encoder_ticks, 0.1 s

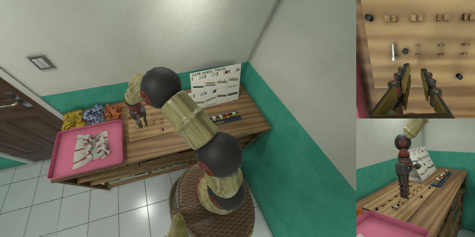R joints -30 25 35 81 0 39 29, 555 299 89, 0 -1 -100, 2 -100 1, 22. Torso joints 255. Base. Camera 44 179 931, 50 -13 -85, -25 -97 0
1710,2332,2444,2973,2044,2492,2376,22,255,0,0,2048

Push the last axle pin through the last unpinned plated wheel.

1684,2374,2425,2926,2050,2513,2398,25,255,0,0,2048
